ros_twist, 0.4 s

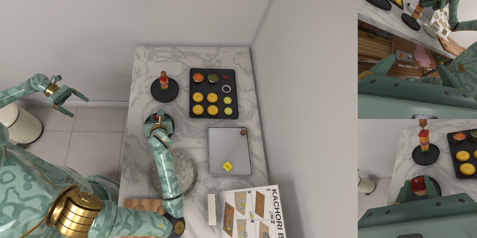R 508 -236 132, 64 44 -63, 56 -83 0, 35. L 415 149 68, -3 -94 -33, -92 -10 39, 110. Base. Camera 183 -487 1039, 36 16 -92, 43 -90 1

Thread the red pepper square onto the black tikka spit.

right_twist: {linear: {x: 0.000, y: 0.000, z: -0.002}, angular: {x: 0.00, y: 0.00, z: 0.00}}
right_gripper: {position: 0.049}
left_twist: {linear: {x: 0.000, y: 0.000, z: 0.000}, angular: {x: 0.00, y: 0.00, z: 0.00}}
left_gripper: {position: 0.110}
cmd_vel: {linear: {x: 0.000, y: 0.000}, angular: {z: 0.000}}
